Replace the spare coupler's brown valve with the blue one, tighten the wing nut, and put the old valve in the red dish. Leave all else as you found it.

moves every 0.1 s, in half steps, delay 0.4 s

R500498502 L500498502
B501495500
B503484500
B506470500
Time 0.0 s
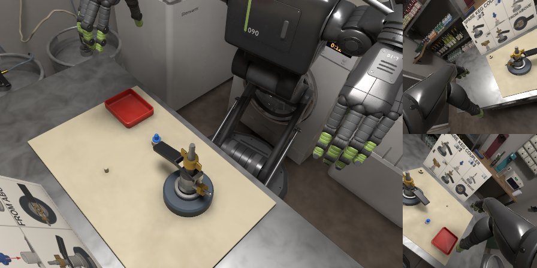C549 R467589390500600500443500418096t515488623i521606624m504606625r487607622l472604602e446574473 L561588330500600501557499582096t515512623i521394624m504394625r487393622l472396602e649551376

B509457500
B511449500
B511446501
B511449501
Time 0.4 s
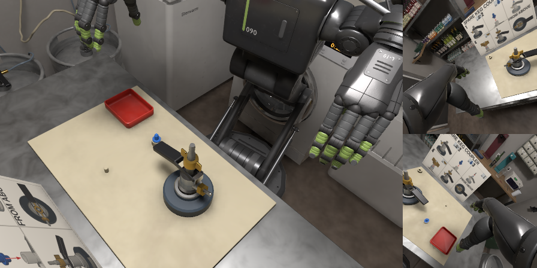C549 R464589391499600500443499418096t515488623i521606624m504606625r487607622l472604602e443574475 L559588331500600501556499583096t515512623i521394624m504394625r487393622l472396602e646551377

B509457500
B506471500
B503486500
hold
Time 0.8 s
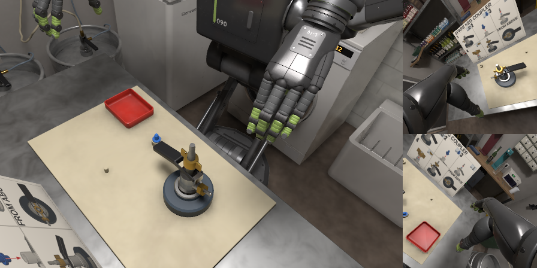C549 R441590401500600500443500418096t515488623i521606624m504606625r487607622l472604602e423574484 L535588341501600501557499582096t515512623i521394624m504394625r487393622l472396602e626550386

hold
hold
hold
hold
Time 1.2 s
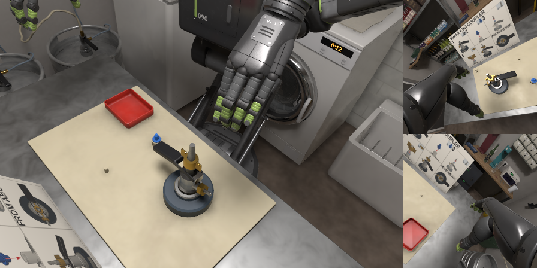C549 R431589405500600500443500418096t515488623i521606624m504606625r487607622l472604602e410574488 L526588345501600501556499583096t515512623i521394624m504394625r487393622l472396602e614551391

hold
hold
hold
hold
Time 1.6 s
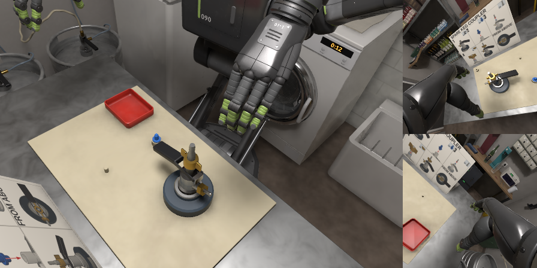C549 R432589405500600500443500418096t515488623i521606624m504606625r487607622l472604602e411574488 L527588345500600501556499583096t515512623i521394624m504394625r487393622l472396602e614551391

hold
R511506490498496502500t500503501i500497501m500496500r500496500l500497502 L484510498500502500500t500497501i500503501m500504500r500504500l500503502
R523512476496490503500t500509501i500491501m500491500r500491500l500493504 L465524493500506500500t500496501i500505501m500505500r500505500
R537520464497486505500t500512501i500489501m500488500r500488500l500491504 L445536486500508500500t500495501m500505500r500505500l500503502
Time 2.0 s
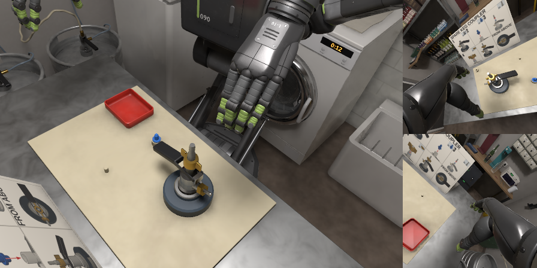C549 R432589405500600500443500418096t515488623i521606624m504606625r487607622l472604602e410574488 L526588345500600501556499583096t515512623i521394624m504394625r487393622l472396602e614551391

R548524455497484505500t500511500i500488500m500488500r500488500l501491504 L434546479500508500500t500496501i500504500m500504500r500504500l500503501
R554526444495482505500t500511500i500489500m500488500r500488500l501492503 L433552482498508500500t500492502i500504501m500502500
R558530439495482505500t500512500i500489500m500488500r500488500l500491502 L441552486498508500500t500499500i500501500l500501500
R561530436493482505500t500513500i500489500m500488500r500488500l500487501 L462542491498508502500e472520472
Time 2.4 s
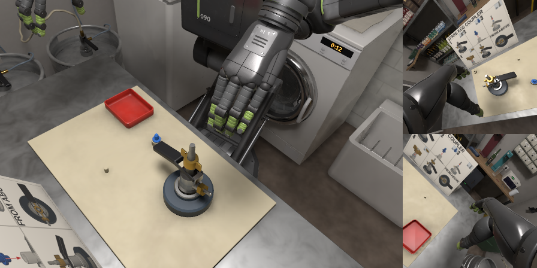C549 R435591401498600498447498415090t515494625i521599626m504600625r488600622l472600605e411574486 L521592344500600501559499581095t515509624i521399625m504398625r488397622l472398604e611550390

R564528438493482505500t500512500i500489500m500488500r500488500l500487500 L481528497498506502500e492528473
R557526447493482505500t500501500i500497500m500497500r500495500l500495500 L496514501e500520484
R547522461493484505500t500507499i500496499m500498499r500495500l500496500 L500502502
R531516475494486503500t500499500i500497500m500498500
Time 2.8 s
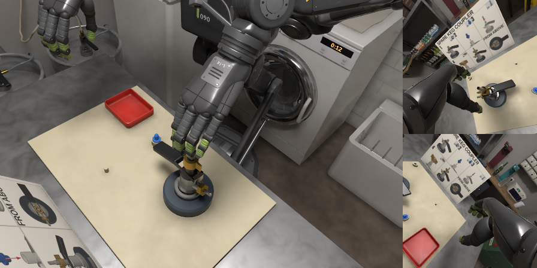C549 R448599386495600494460492409057t515511624i521583626m504582625r488583622l472585609e415576472 L507604339501600501564499577088t515504625i521402626m504400625r488400622l472401605e598551382

R518508485494488503500t500504500i500495500m500495500
R507506493t500504500i500498500m500499500
Rt501518497i500492499m500497499
Rt500501500i500499500m500500501
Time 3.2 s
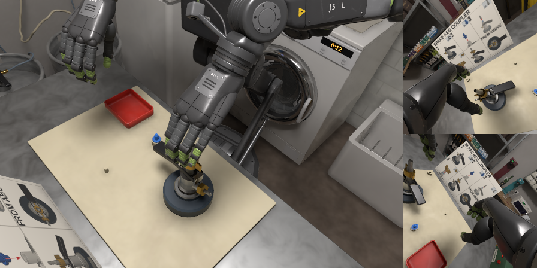C549 R459604376492599489472487405043t515518624i521576625m504577625r488575622l472577609e420578464 L507606339500600500565500576090t515506624i521401625m504400625r488401622l472401605e598554380

R499496504t500508498i500495499m500496499
Rt499493501i500503500m500500501
hold
R499496504i500504501 L501496504
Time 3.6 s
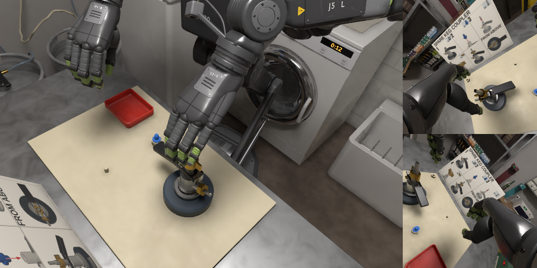C549 R460605375491599488475486404030t516527623i521570625m504574625r488574622l472576609e420579463 L506606339500600500565500576090t515506624i521401625m504400625r488401622l472401605e598554380

R499496506 L499494506
R499496506
hold
hold
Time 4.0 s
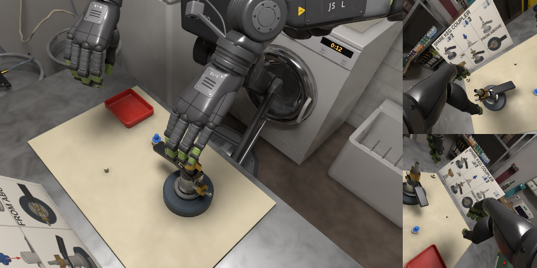C549 R460605375492599487475486404035t515522624i521572625m504573626r488574622l472576609e420579463 L506606339500600500565500576090t515506624i521401625m504400625r488401622l472401605e598554380

L500512502t500499500i500501500m500501500r500501500l500505503
L500528500t500493500i500507500m500507500r500507500l501519505
L502542500t500488500i500512500m500512500r500512500l501523504
L502550500t500489500i500511500m500512500r500512500l501504501
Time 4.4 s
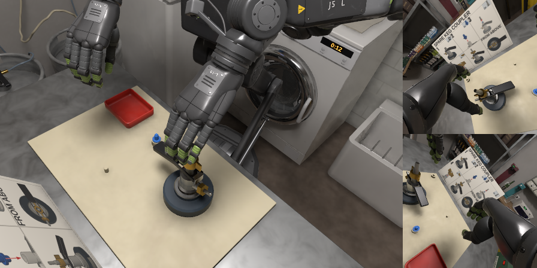C549 R460604375492599487475486404037t514521624i521573626m504573626r488574622l472576609e419579464 L506605339500600500565500576090t515506624i521401625m504400625r488401622l472401605e598553381

L500548502t500489500i500511500m500512500r500512500l500499500
L496540503t500489500i500512500m500512500r500512500l500503500
L498530502t500489500i500512500m500512500r500512500l500511500
L500520502t500490500i500512500m500512500r500512500l500510500
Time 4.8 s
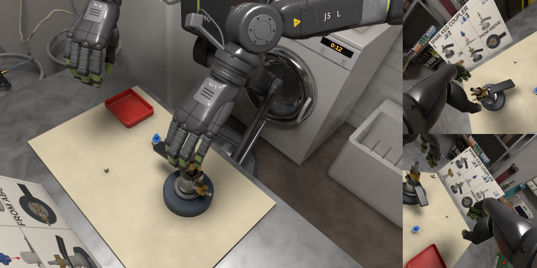C549 R459604375492599487475486404037t514521624i521573626m504573626r488574622l472576609e419579464 L507614339500600500565500576068t515495625i521412625m504411625r488412622l473420610e598555379

L500508502t500490500i500512500m500512500r500512500l500510500
Lt500490500i500513500m500512500r500512500l500511500
Lt500490500i500506500m500511500r500505500l500510500
Lt500489500i500501500m500505500r500505500
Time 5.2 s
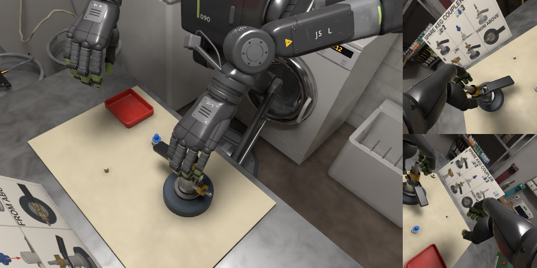C549 R459604375492599488475486404037t514521624i521573626m504573626r488574622l472576609e419579464 L506621339500600500565500576041t515483625i521427626m504426625r488426622l473426610e597557378

L501498504500492500500t500494498i500506498m500501499r500506500l500505500
L499500504500480500500t501482494i499513496m500504497e490500497
L499500504500468500500t502478492i499516495m500507497e486508490
L501498504500460500500m500507497r500504499e482510488
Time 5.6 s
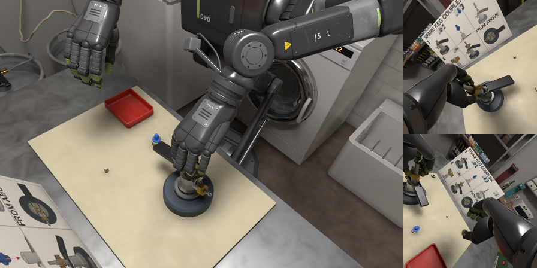C549 R459604375492599487475486404037t514521624i521573626m504573626r488574622l472576609e419579464 L506622339500600500565500576024t515475625i521435626m504437626r488436622l472437610e597557378

L500498502500454500500t505475492i499516495r501506498e472504490
L500498502500450500500t507472490i499516494m501508497r501508497e466506489
L503498504500444500500t509469488i499516494m501508497r501509496e460510486
L503498504500438500500e450508487
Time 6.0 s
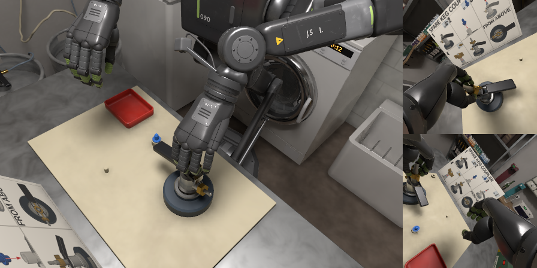C549 R459604375492599487475486404037t514521624i521573626m504573626r488574622l472576609e419579464 L506622339500600500548500588022t512473624i521437626m504437625r487439623l472440610e594558376

L500498502500428498500t509469488i498517494e435506487
L498498502500422500500t506470488i498519493r500505498e429520482
L496500501500434500500e444542474
L496500501500450500500e457568466
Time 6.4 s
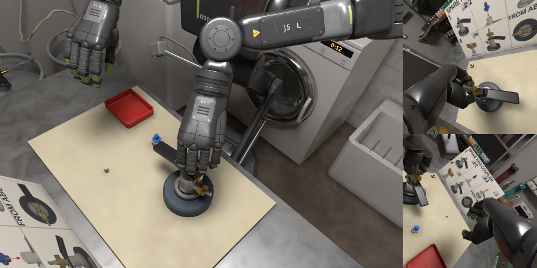C549 R459604375492599488475486404037t514521624i521573626m504573626r488574622l472576609e419579464 L506622339500600500515500599021t513473624i522437626m504437625r488440622l472440610e589559374

L496498501502458500500t502471489r500502500e464594461
L500498500502468500500e469588468
L500500500500482500500
hold
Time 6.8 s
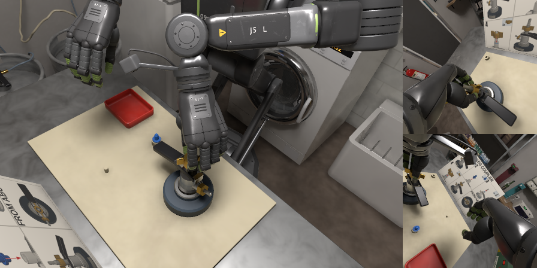C549 R459604375492599487475486404037t514521624i521573626m504573626r488574622l472576609e419579464 L506622338500600500466500594021t517472624i521436626m504437625r487443621l472440610e577564371

hold
hold
L500500502t501476492i500516494m500506497
Lt500491498i500506498m500502499r500501500
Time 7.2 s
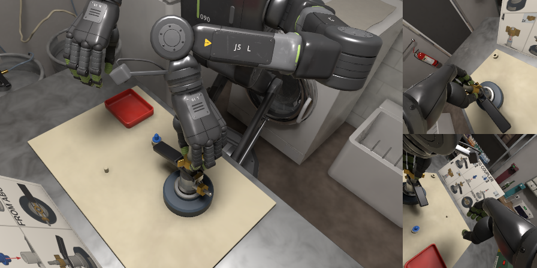C549 R459604375492599487475486404037t514521624i521573626m504573626r488574622l472576609e419579464 L505622338500600500448500585021t517472624i521436626m504437625r487443621l472440610e572579365

L502500502t500501500i500499500m500499500r500499500e507490503
L504498499t500501500r500498500l500498500e505488503
L505498495t500501499i499498500m500498500r500498500l500497500e507490503
L504500489t500501499i499497500m500497500r500497500l500497500e502494502
L499498480t500502499i500494500m500494500r500494500l500494500e495512497
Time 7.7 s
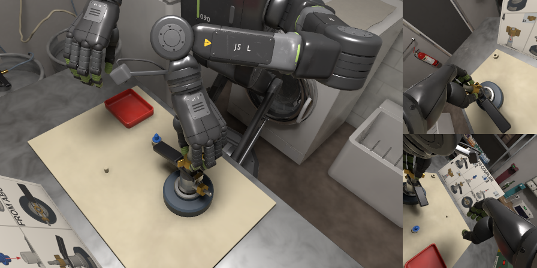C549 R459604375492599487475486404037t514521624i521573626m504573626r488574622l472576609e419579464 L506622338500600500448500585022t517473624i521436626m503437625r487443622l472440610e572579365

L496498472500502502500t499505500i500491500m500490500r500485500l500485500e491522493
L496498460500508500500t500508500i501487500m500486501r500481500l500484500e497520494
L499496452498512500500t500512500i500485500m500484501r501484501l499479499e502508498
L511494452498514500500t499516499i500484500m500483500r501482500l501484499e514492502
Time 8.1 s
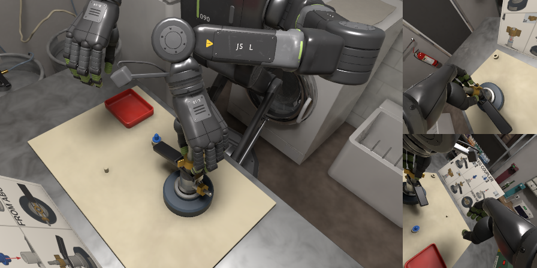C549 R459604376492599487475486404037t514521624i521573626m504573626r488574622l472576609e419579464 L506622337500600501448499585032t516480624i520433626m504434625r487440621l472437610e572576365

L524492456500516500500t499513499r500486500e527482504
L534490471500516500500e541480506
L543494488498516500500t497501500l500497499e552482507
L544498510500518500500t493498500e556480510
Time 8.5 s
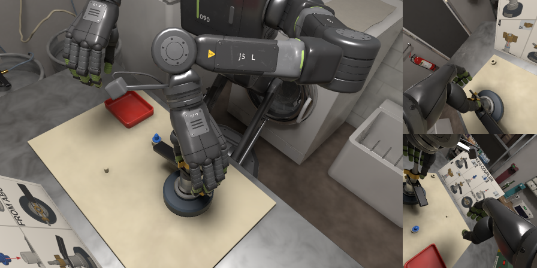C549 R459605375492599488475486404037t514521624i521573626m504573626r488574622l472576609e419579464 L505622328500600501454499589064t515496624i521417626m504418626r488420622l471415610e572580364

L539500529500518500500t490497500e552476513
L521500545500518500500t488500499e536476513
L499498551500518500500t491501499e520474513
L478500546500518500500t493500500e497474510
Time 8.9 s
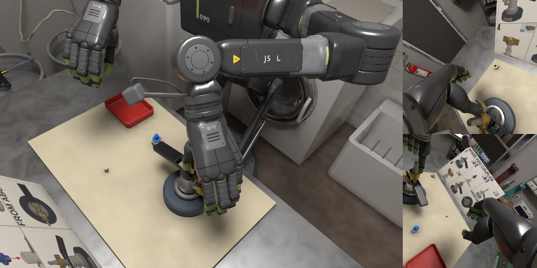C549 R459604375492599488475486404037t514521624i521573626m504573626r488574622l472576609e419579464 L513621322500600501465499594078t523501624i521409626m504409625r487408622l472407608e582574366

L463498536500516500500
L450496519500516500500t501500500
L446498504500516500500t503499500
L451496485500516500500t505498501
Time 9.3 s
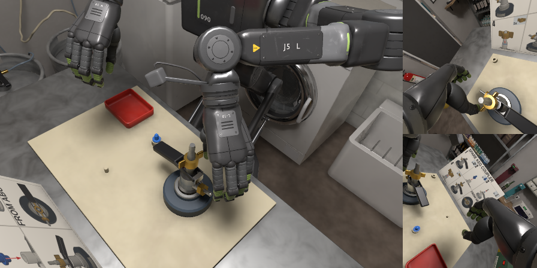C549 R460604375491599487475486404037t514521624i521573626m504573626r488574622l472576609e419579464 L515622330500600500475499597076t511500624i521409626m504409625r487408622l472407608e588570368

L461496469500516500500
L480496458500516500500
L497496454500516500500t502499500
L518496459498516502500
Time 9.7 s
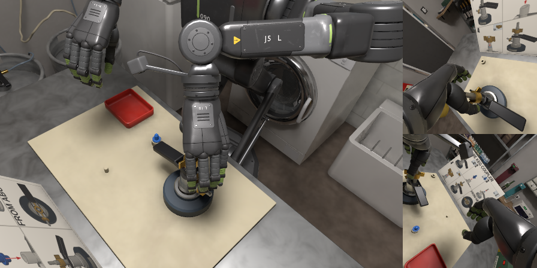C549 R459604375492599488475486404037t515521624i521573626m504573626r488574622l472576609e419579464 L505622333500600501487499599076t511500624i521409626m504409625r487408622l472407608e582567369

L534498469498514502500
L543498488500514500500t497497500
L543498506500516500500t496497500e553516500
L534498527498518500500
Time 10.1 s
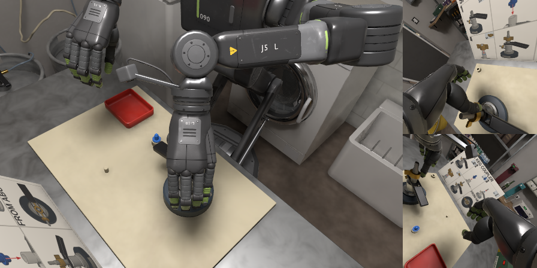C549 R459604375492599487475486404037t515521624i521573626m504573626r488574622l472576609e419579464 L501621324501600501499499600077t516501624i521409626m504409625r487408622l472407608e578569368

L520498542498516500500t495500500
L501496548500516500500
L483496551502516500500
L466494541500516500500t499503499
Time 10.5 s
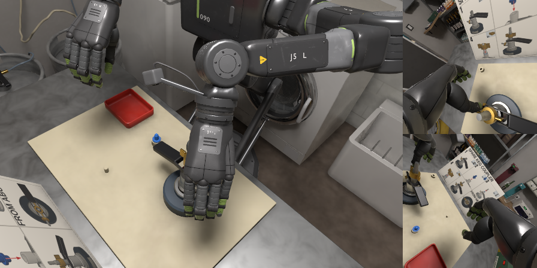C549 R459605375492599488475486404037t514521624i521573626m504573626r488574622l472576609e419579464 L510622323500600501512499599072t516496625i521409626m504409625r487408622l472407608e591572368

L454494529500516500500t501504499
L449496510500516500500t502504499
L450498491500516500500t504504500
L460498476500514500500t505501501e468512490
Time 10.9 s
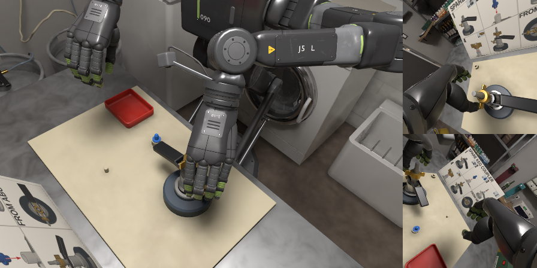C549 R460604375492599487475486404037t514521624i521573626m504573626r488574622l472576609e419579464 L509621332500600501523499597071t512495625i521409626m504409625r487408622l472407608e594571369

L474498463500514500500t505499501
L494498456500516500500t503497501
L510496458498516500500t501494501e510502501
L528496470498516502500t498493501e527496504
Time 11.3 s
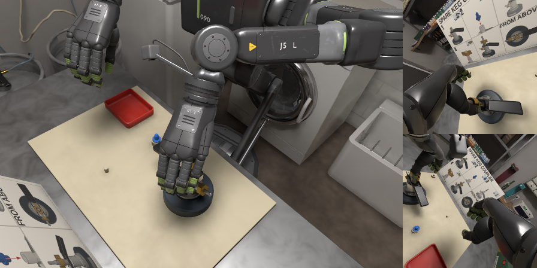C549 R460604375492599487475486404037t515521624i521573626m504573626r488574622l472576609e419579464 L499621332500600501534499594078t513502624i521409626m504409625r487408622l472407608e587570368

L540498486498516502500t496494500
L546500509500516500500t495496500
L543500528500514500500t494498500e550500511
L526496543500516500500t495501500e540490514
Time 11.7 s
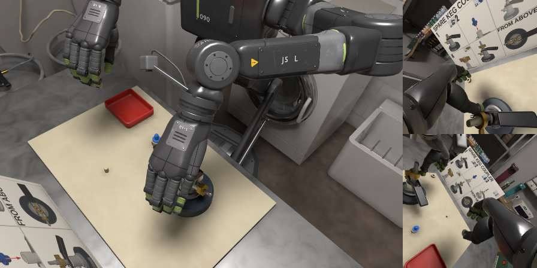C549 R459604375492599487475486404037t514521624i521573626m504573626r488574622l472576609e419579464 L498621323500600501546499589076t520500625i521409626m504409625r487408622l472407608e586572367

L510494551500516500500t496503499e526488512
L487494552500516500500t498504499e507492505
L471496549500516500500t500505499
L457498537500516500500t502505500
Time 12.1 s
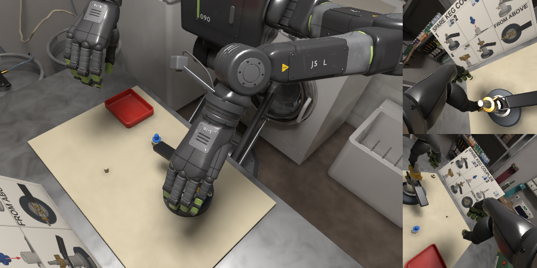C549 R460605375492599488475486404037t514521624i521573626m504573626r488574622l472576609e419579464 L506621326500600500555500584070t515493625i521409626m504409625r487408622l472407608e594572369

L450500519500516500500t503504500
L451500499500516500500t504503500
L457498482500514500500t505500500
L471496468500514500500t504498501
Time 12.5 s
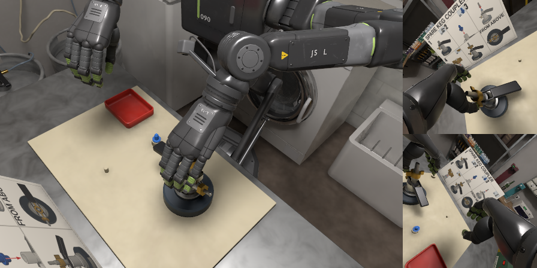C549 R460604375492599487475486404037t514521624i521573626m504573626r488574622l472576609e419579464 L502621336500600500566500575074t511498624i521409626m504409625r487408622l472407608e595570370

L488496457500516500500t502497501
L508498458500516500500t500496501
L527498466498516500500t496496500
L542498482498516502500t495496500
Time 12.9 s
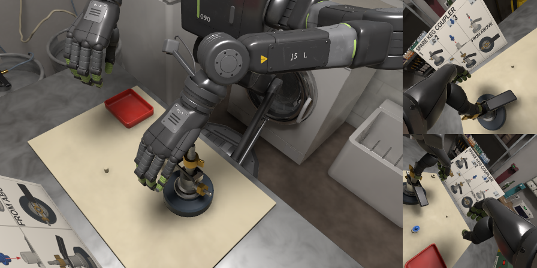C549 R459604375492599487475486404037t514521624i521573626m504573626r488574622l472576609e419579464 L493621334501600501573499568078t515502624i521409626m504409625r487408622l472407608e589570369

L546496497500514502500t494498500e541504506
L531496506500510500500t494500500
Lt495502500
hold
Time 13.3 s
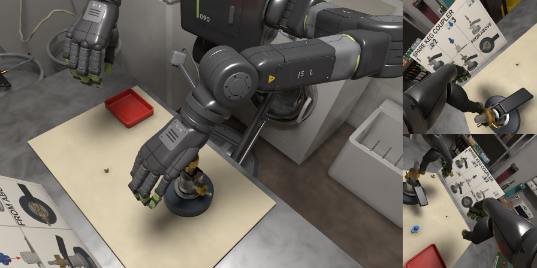C549 R459604375492599487475486404037t514521624i521573626m504573626r488574622l472576609e419579464 L495621326501600500581499559074t520497625i521409626m504409625r487408622l472407608e587573367

Lt498504499
L501496504t501500499i500501499m500503500r500502500l500502501
L503486504t502494500i500506500m500508500r500508500l500508502
L507474503t503489500i500511500m500512500r500511500l500511501
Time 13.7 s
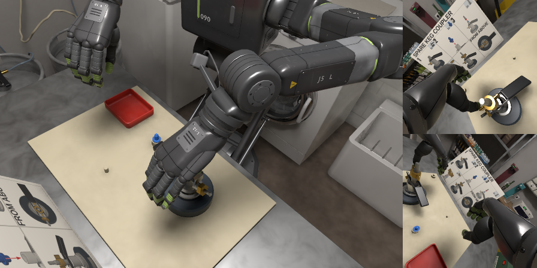C549 R460604375491599487475486404037t514521624i521573626m504573626r488574622l472576609e419579464 L501621326500600500584499554072t513495625i521409626m504409625r487408622l472407608e593574368

L513462508t502488500i500512500m500512500r500512500l500512500
L521454517t501489500i500511500m500511500r500512500l500510500
L524450529t500497500i500505500m500505500r500505500l500505500
L524452539t500498500i500505500m500503500r500504500l500503500
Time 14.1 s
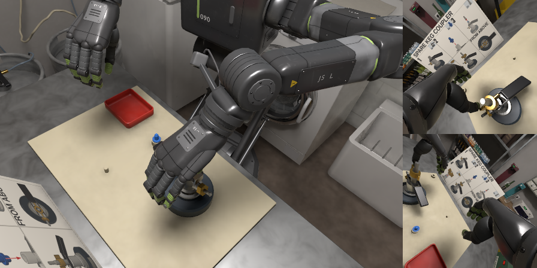C549 R460604375492599488475486404037t514521624i521573626m504573626r488574622l472576609e419579464 L501618326500600501584499554061t514491624i521415626m504416625r487415622l473415610e594573368

L515466546494500503500t500497500
L507478549489500506500t500493499i500505499m500503499
L504488542487500508500t500499500i500501500m500501500
L502492530487500508500t500500501
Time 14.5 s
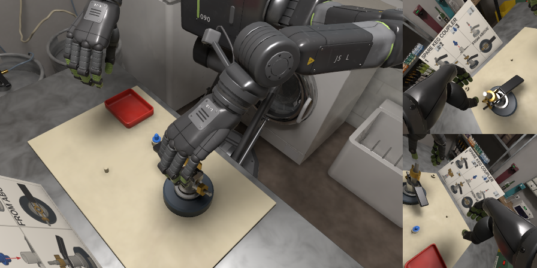C549 R460604375492599487475486404037t514521624i521573626m504573626r488574622l472576609e419579464 L506610330500600500584500555042t515482624i521424626m504426625r487424622l473424609e597570370

L501496518t500501500
hold
hold
hold
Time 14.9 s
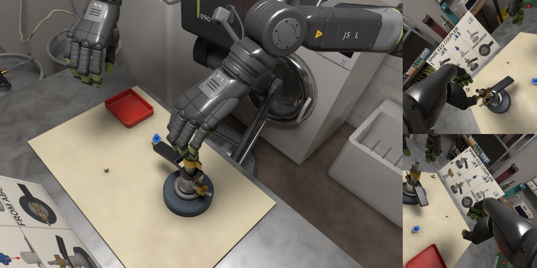C549 R460604375492599487475486404037t514521624i521573626m504573626r488574622l472576609e419579464 L507606338495600492584508554036t515479624i521428625m504427625r487426622l472425609e605569374

L498510502t500498500i500503500m500503500r500503500l500503500
L500524500t500496500i500505500m500505500r500506500l500505500
L500532498i500506500l500505500
L498530498t500497500i500506500m500505500r500506500l500505500
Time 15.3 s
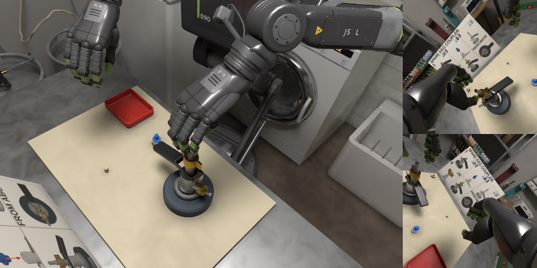C549 R459604375492599488475486404037t514521624i521573626m504573626r488574622l472576609e419579464 L507606339494599490583510554037t515479624i521427625m504427625r487426622l472425609e606569374

L498524502t500497500i500506500m500505500r500506500l500505500
L501518504t500497500i500506500m500505500r500506500l500505500
L501508504t500497500i500506500m500505500r500506500l500505500
Lt500497500i500506500m500505500r500506500l500505500
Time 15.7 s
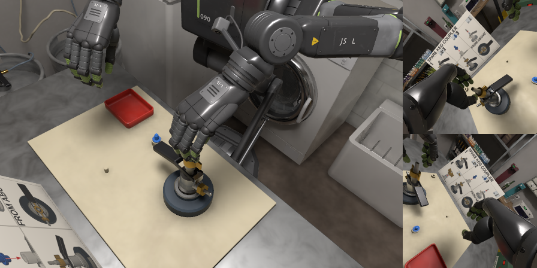C549 R460604375492599488475486404037t515521624i521573626m504573626r488574622l472576609e419579464 L507612339494599491584510554027t515475624i521434626m504432625r487432622l472430609e607570374

Lt500496500i500506500m500505500r500506500l500505500
Lt500496500i500506500m500505500r500506500l500505500
Lt500496500i500507499m500505500r500506500l500505500
Lt500496500i500501499m500505500r500505499l500505500
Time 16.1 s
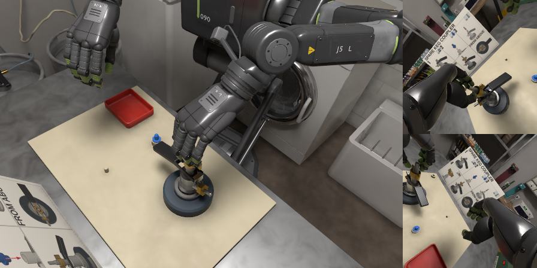C549 R460604375492599487475486404037t514521624i521573626m504573626r488574622l472576609e419579464 L507615339494599491583510554018t515472624i521440626m504438625r487439622l472436609e607571373

Lt500496500m500505500l501505500
Lt500499500i500504499m501500500r500504500l501506500
L499494504t500495498i500508498m500500499l500505500e500504498
L499488504t501491497i500510497m500501498r500503500e498502498
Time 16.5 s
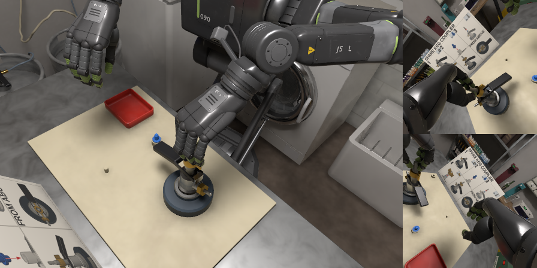C549 R459604375492599487475486404037t514521624i521573626m504573626r488574622l472576609e419579464 L507615339494599491584510554008t515468624i521445626m504444625r487447622l472442609e607571373

L498484502t501488496i499509497e498502498
L500480502m501504498l500501500e498498500
L500474502i499505499m501506498r500501500
L502466502i500504499m501508497
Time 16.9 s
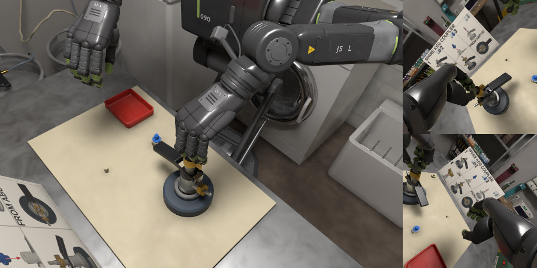C549 R460604375492599488475486404037t514521624i521573626m504573626r488574622l472576609e419579464 L507614339494599491584510554003t515465624i521448625m504446625r487451622l472449609e607572373

L502464502t498493498l501501500
L501472504t499495499i500504499m500502499
L499482504m500499501r500497500l500497500
L498492502t500494499m500499501
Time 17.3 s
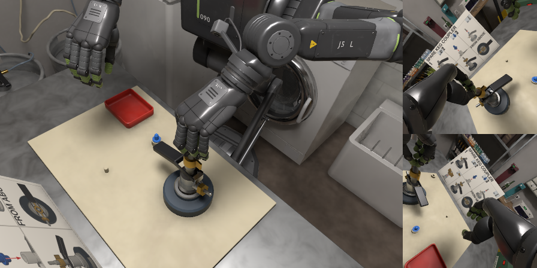C549 R459604375492599487475486404037t515521624i521573626m504573626r488574622l472576609e419579464 L507610339494599490583510554000t517460622i521452625m504447625r487452622l472450609e607571374

L498500502t501492498i499506497m500501500l500497500
Lm500502500
Lt501492497
hold
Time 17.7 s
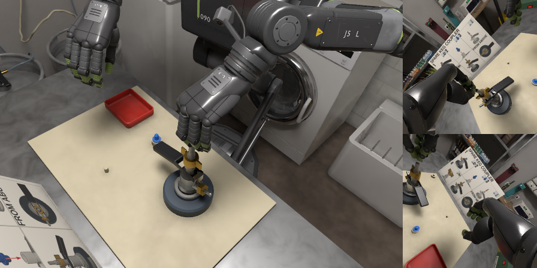C549 R460604375492599487475486404037t514521624i521573626m504573626r488574622l472576609e419579464 L507606339494599491583510554000t515460623i521451625m504450624r487451622l472448609e606569374

hold
Rt500499501 L514488496t501492497
R502498502 L530482485
R515500492500498500500t501499500 L558486471
R531504479500494500500 L583494458
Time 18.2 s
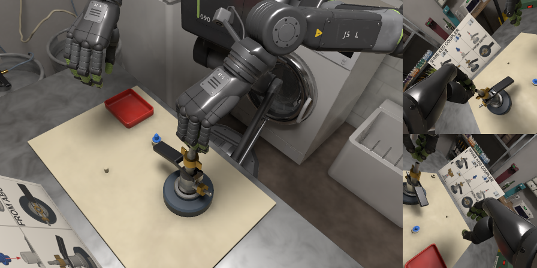C549 R460604375492599488475486404037t514521624i521573626m504573626r488574622l472576609e419579464 L507606339494599491584510554000t515459623i521450625m504451624r487450622l473447609e606569374

R553506464500490500500 L595498448
R566506452500490500500 L597500445
R575508445500490500500 L595500444e540538512
R578508442498490500500 L591500446
